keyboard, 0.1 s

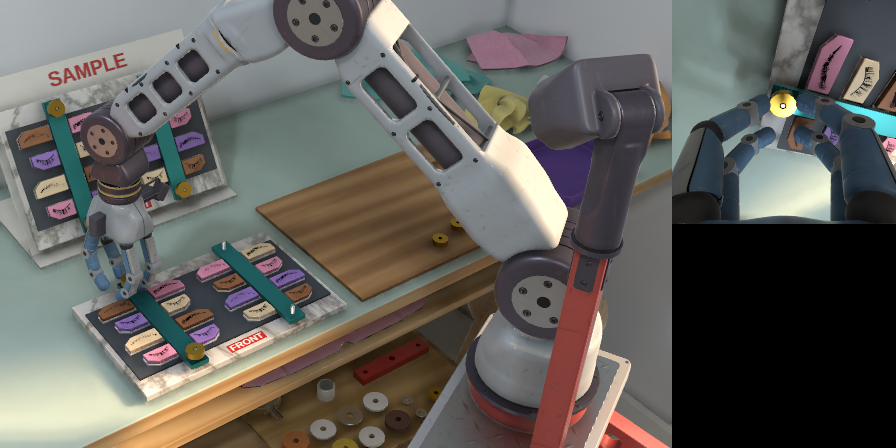R -264 1006 1219, -4 100 -5, 81 0 -59, 22, tips 19 -19 147, 18 19 147, -18 17 146, -18 -17 146. Base. Camera 1051, 3 59 81, 100 -5 0

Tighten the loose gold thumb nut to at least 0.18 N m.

> x16 thumb 0 4 -2 index 0 -5 -3 middle 0 -6 -3 ring 0 6 -3
